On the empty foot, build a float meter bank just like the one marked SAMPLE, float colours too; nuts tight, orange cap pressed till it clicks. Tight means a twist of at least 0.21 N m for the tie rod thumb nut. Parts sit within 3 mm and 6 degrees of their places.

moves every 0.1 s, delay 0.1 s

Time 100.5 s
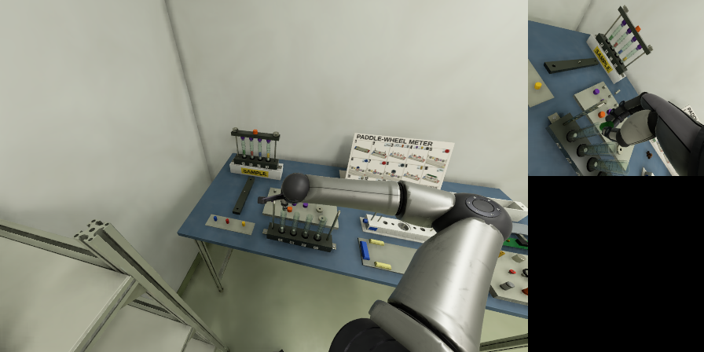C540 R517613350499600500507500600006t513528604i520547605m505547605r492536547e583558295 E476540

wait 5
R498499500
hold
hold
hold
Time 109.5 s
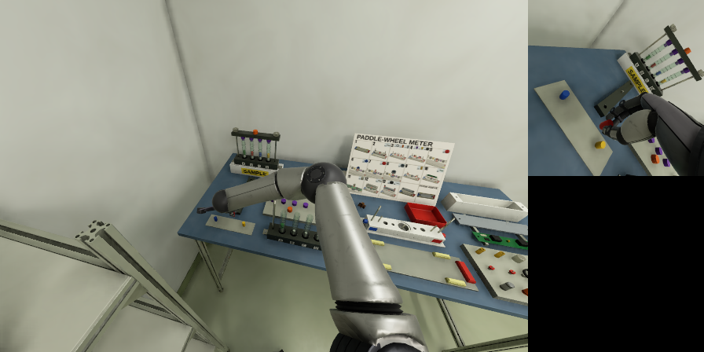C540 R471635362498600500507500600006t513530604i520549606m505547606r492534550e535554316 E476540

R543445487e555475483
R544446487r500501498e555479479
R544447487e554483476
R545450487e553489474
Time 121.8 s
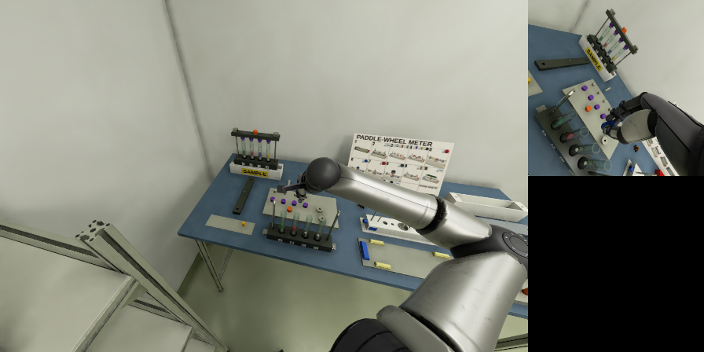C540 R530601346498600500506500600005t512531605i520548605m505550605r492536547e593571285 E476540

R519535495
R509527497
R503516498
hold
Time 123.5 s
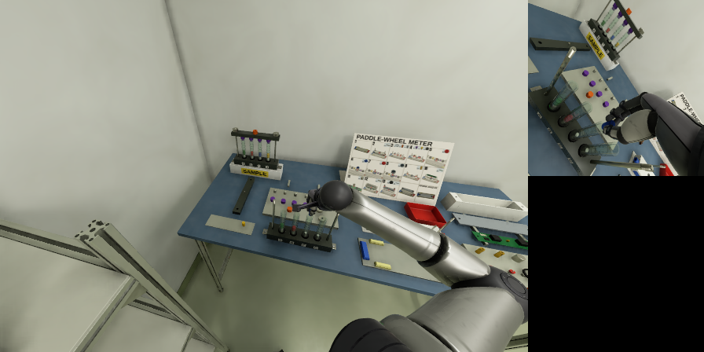C540 R538614344499600500506500600005t512531605i519548605m505550604r492536547e596585276 E476540

R498506500
R499506500
R499506500
R499506499m501496499
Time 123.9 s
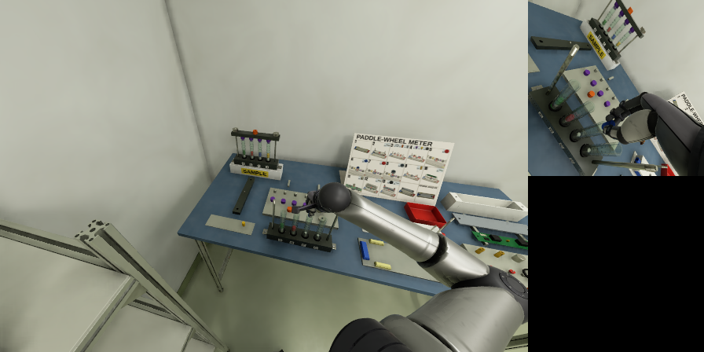C540 R538616344499600500506500600005t512531605i519548605m505550604r492536547e596585276 E476540

R499505499
hold
hold
hold
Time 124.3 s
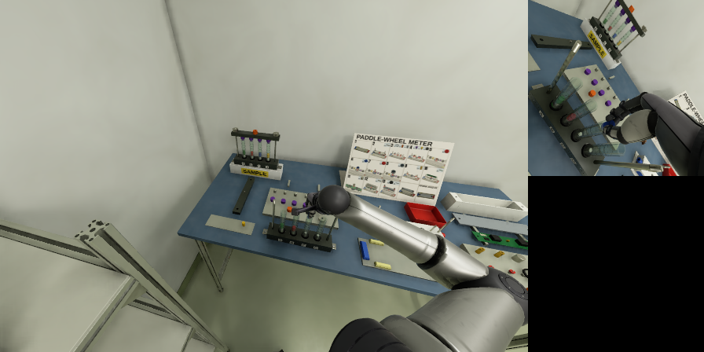C540 R538618344499600500506500600006t512531605i520548605m506551605r492536547e596586276 E476540

Rt501506498i500497499m500496499
R499499500500499500500t500502500i500499500m500499500
Rt500499500i500501500m500501500
Rt500498500i500502500m500502500
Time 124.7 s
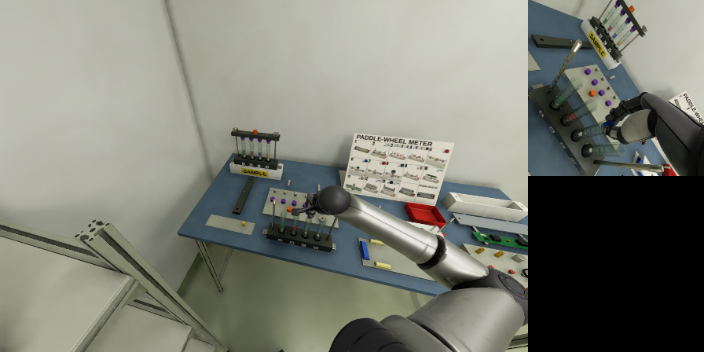C540 R538618344499600500506500600007t512530605i520548605m506552606r492536547e596586276 E476540

Rt500497500i500504500m500503500
Rt500496500i500505500m500504500
Rt501492500i500508500m500506500r500499504
Rt501494500i500506500m500503500
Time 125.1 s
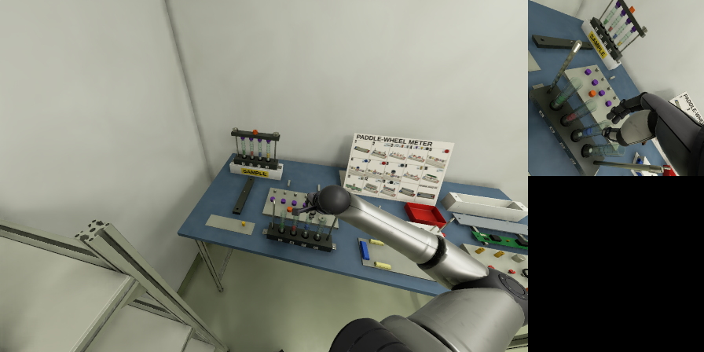C540 R538618344499600500505500600015t512526605i520553605m506555606r492536547e596586276 E476540

Rr500499505
Rr500499505
R496494500
R491485501
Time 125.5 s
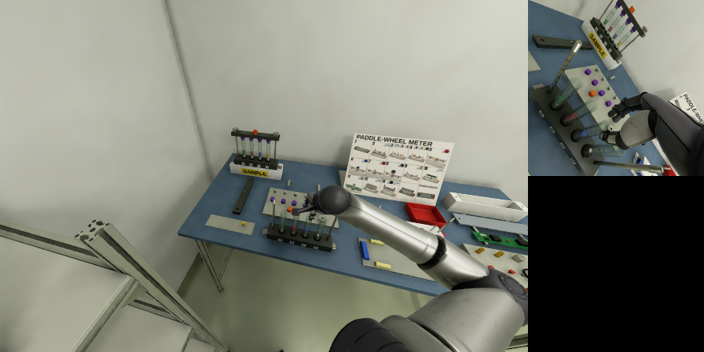C540 R538618344499600500505500600024t513521605i520558605m506558606r492534554e596586276 E476540

R480475505501501500500t500498500i500502500m499502500r500500501
R467468509500502500500
R455467512500502500500i500501500
R448469513500502500500
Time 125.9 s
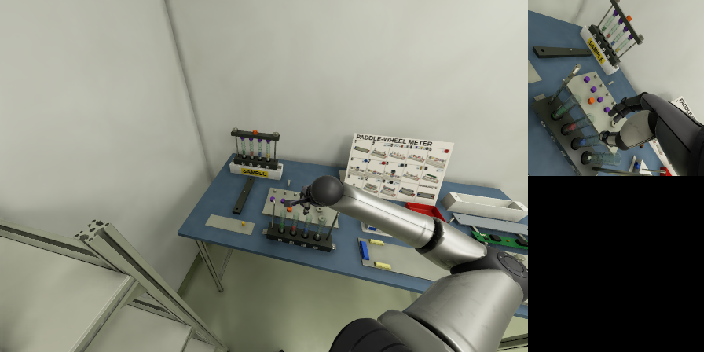C540 R529609347499600500507500600027t513520605i520559605m505559606r492534555e592571285 E476540

R445477514500502500500
R445486514
R445499513500502500500
R447511513
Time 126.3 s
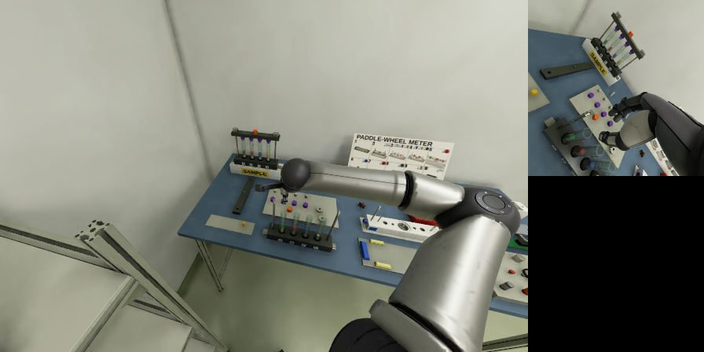C540 R512603352499600500509500600027t513520605i520559605m505560606r492534555e578550297 E476540

R449523512
R452534512500501501500e450496530
R455543511500502501500
R459550510
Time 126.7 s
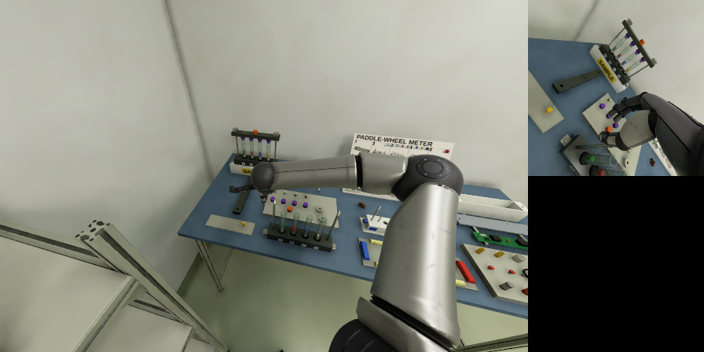C540 R496613356499600499511501599027t513519605i520559605m505560606r492534555e560546307 E476540

R462554509501502500500
R465556508501502500500
R468558508e456528519
R472558508501502501500e459533516
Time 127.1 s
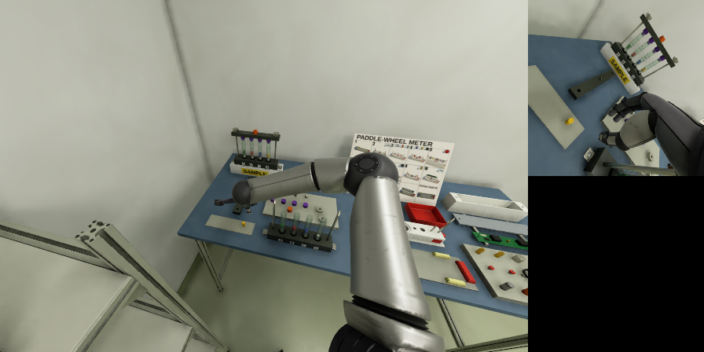C540 R483631359499600500514500599027t513519605i520559605m505560606r492534555e544552315 E476540

R478554506e466532512
R485544503e475527508
R491530501501501500500
R496516500
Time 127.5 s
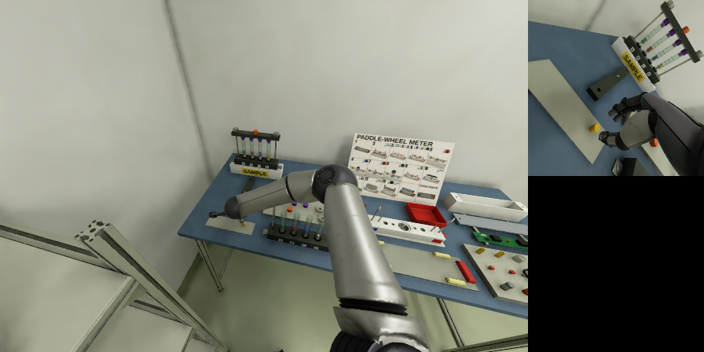C540 R478646361499600500515500599027t513519605i520559605m505560606r492534555e535560318 E476540

hold
R500501499500500500500
hold
hold
R500503499
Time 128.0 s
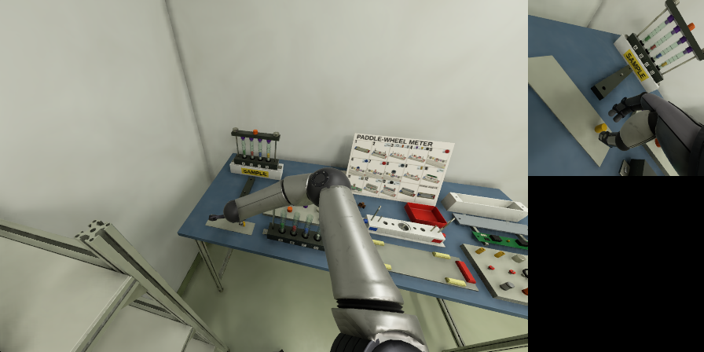C540 R477649361499600500515500599027t513519605i520559605m505560606r492534555e533563318 E476540

R500508498t500506500i500495500m500495500
R500512498t500507500m500494500
R499512499i500494500m500494500
R499508499t500506500i500494500m500494500
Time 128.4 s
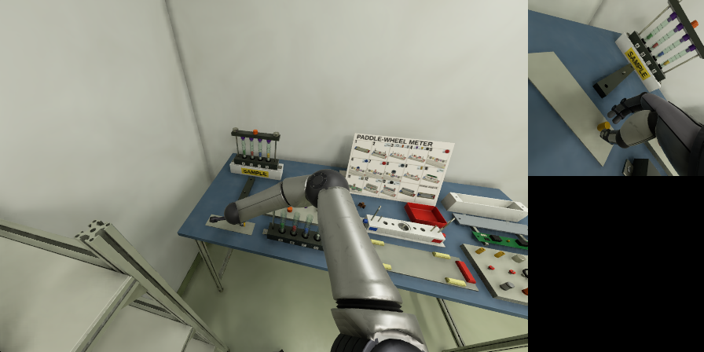C540 R477653361499600500515500599016t513525605i520554605m505554606r492534555e532564319 E476540

Rt500506500i500494500m500494500
Rt500506500i500494500m500494500
Rt500501499i500494499m500499499
Rt500503499i500496500m500498499
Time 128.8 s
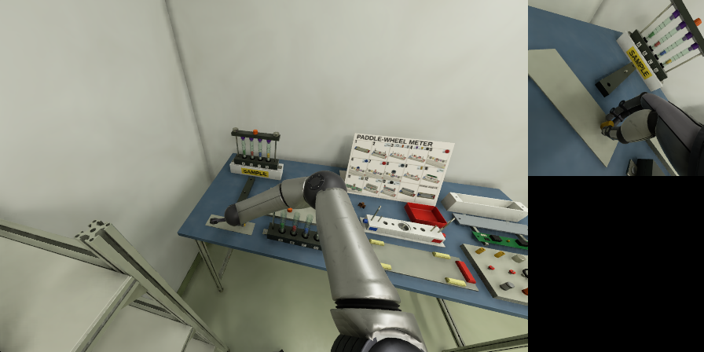C540 R477654361499600500515500599008t513529606i520548606m505550606r492534555e532565319 E476540

Rt500508498i499498499m500496498
Rt501511497m500495498r500500498
Rt501510497
Ri499497499r500500497
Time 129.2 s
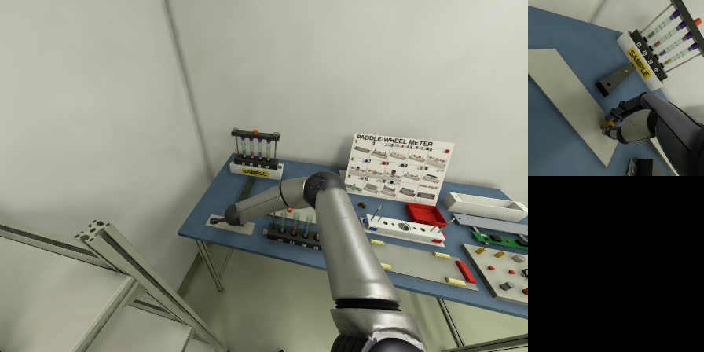C540 R477654361499600500515500599006t513530605i520548606m505550606r492534554e532565319 E476540

Rt500508498
Rt500507498r500500498
hold
R500499498r500501498
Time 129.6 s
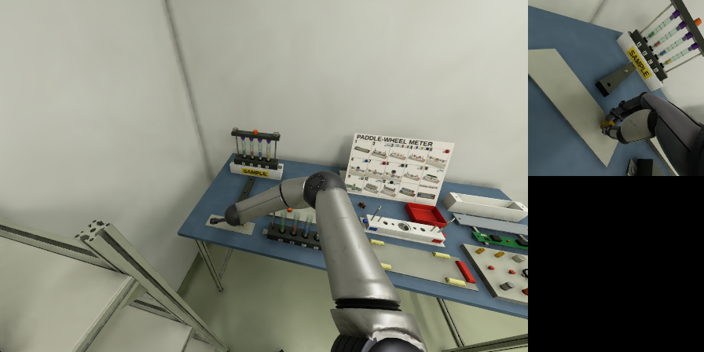C540 R477654361499600500515500599006t513530605i520548606m505550606r492534551e532565319 E476540

hold
hold
R500499499
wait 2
R503486498
R507471497500501500500
R515454495500502500500e526473494
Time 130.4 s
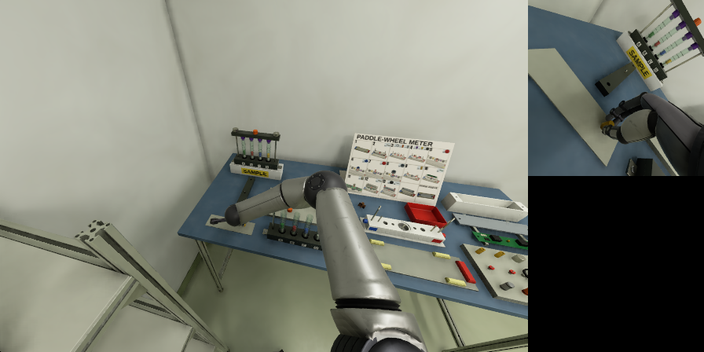C540 R478652361499600500515500599006t513530605i520548606m505550606r492535550e534563318 E476540

R521443493500502500500e533470491
R526437492500503500500e540468487
R528435491500503500500t500509497i499496498r500501499e541469483
R529436491500503499500t500510497i499495498m500494498r500501498e541472481
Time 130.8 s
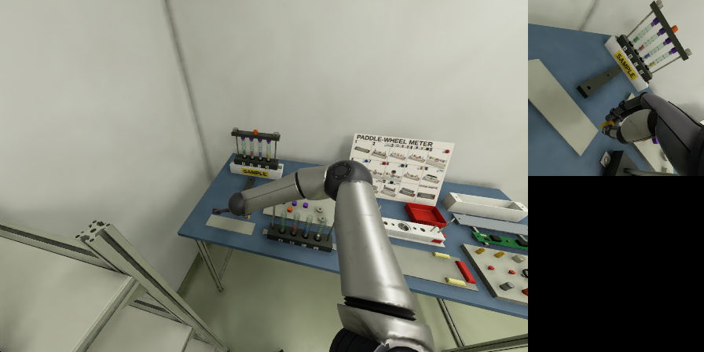C540 R485634359498600500518500598006t513530605i520548606m505550606r492535550e546552314 E476540

R530437491500503499500
R532438490500503499500
R535440489499503499500r500500499
R537446488499503500500i499496499
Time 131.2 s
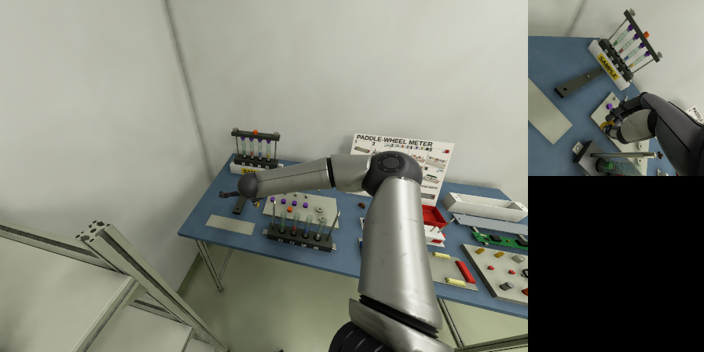C540 R495613356499600501522499598005t513530605i520547605m505550606r492536548e559545307 E476540

R539452488499503500500e542499474
R541462488e541508476
R543471488500502499500
R548482487500503499500
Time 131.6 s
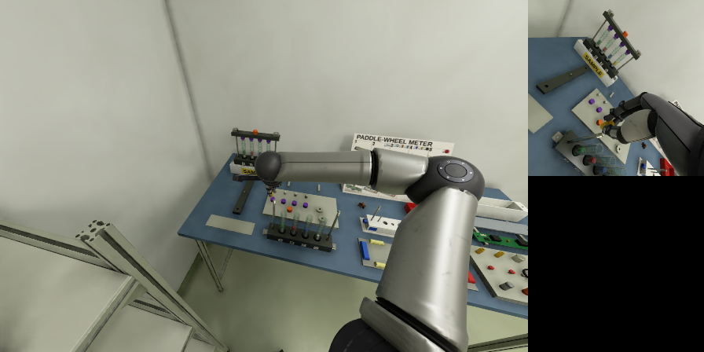C540 R508598353498600500524500597005t513530605i520547606m505550606r492536547e573546298 E476540

R554491485500503499500
R559500484500503499500
R561508483500503500500
R559517483500503500500
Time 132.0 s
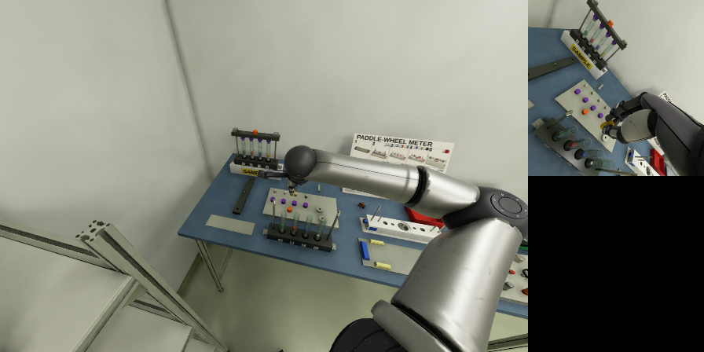C540 R524595349499600501527500596005t513530605i520547605m505550606r492536547e585555291 E476540

R555524484499503500500e527578464
R548532486499503499500e518566463
R540536489e512552463
R528537492500503498500e507538469
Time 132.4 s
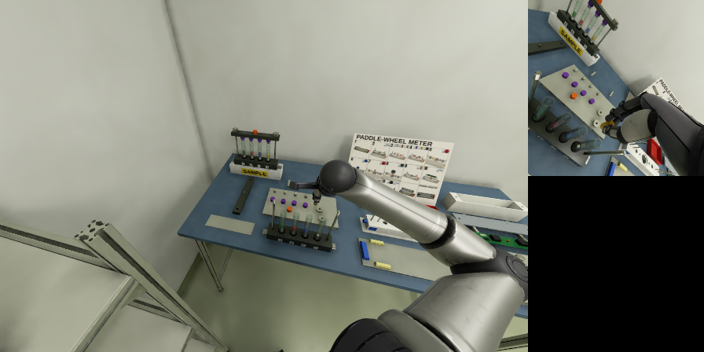C540 R544603343498600500530500595005t513530605i520547605m505550606r492536547e596584276 E476540

R515533495
R506523497t499508497
R501512499t499507498i500498499
Rr500500501
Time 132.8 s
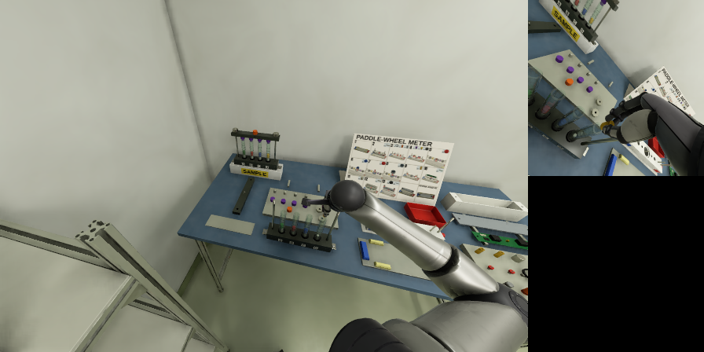C540 R550613341499600500532500595005t513530605i520547605m505550606r492536547e597590271 E476540

Rm500495498
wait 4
R498500500
Ri499497499m500494497
Rt499508497
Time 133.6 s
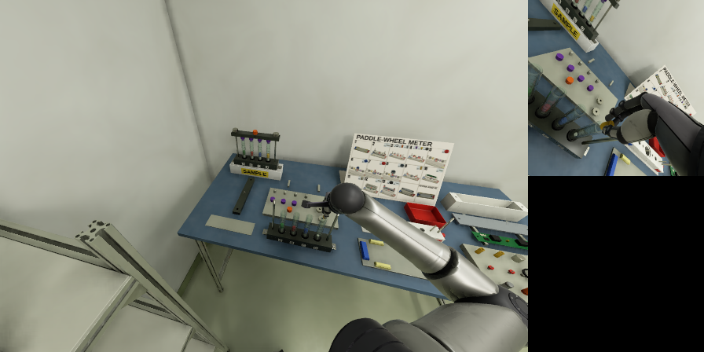C540 R550614341499600500532500595006t513530605i521547605m505550606r492536548e597590271 E476540

R499499500
R499499500t499509497
hold
hold
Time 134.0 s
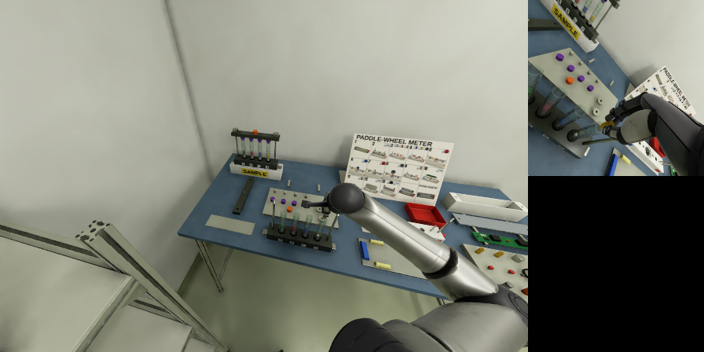C540 R550614342499600500532500595006t513530605i520547605m505550606r492536548e597590271 E476540

R499500500
R499501500t500509497r500500499
R499503500
R499505500t500510497
R499506500
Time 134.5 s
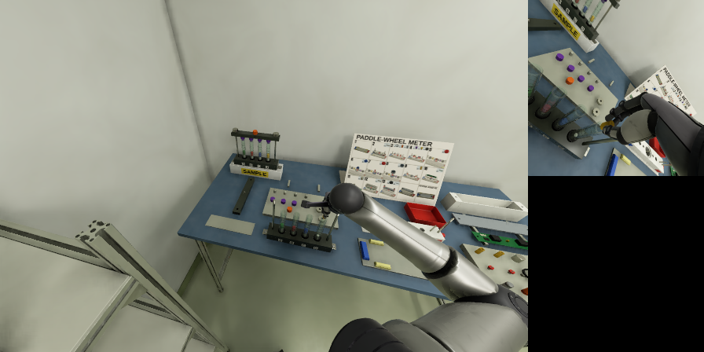C540 R550614342499600500532500595005t513530605i520547605m505550606r492536548e597590271 E476540

R499506500m500493497
R499506500
R499506500
R499505499
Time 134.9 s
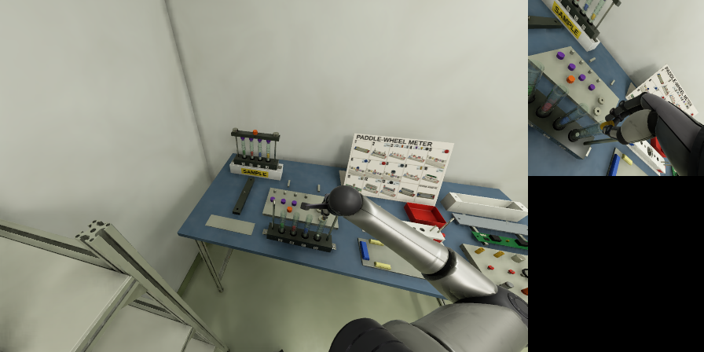C540 R550617342499600500532500595005t513530605i520547605m506550606r492536547e597591270 E476540

R499503499
hold
hold
hold
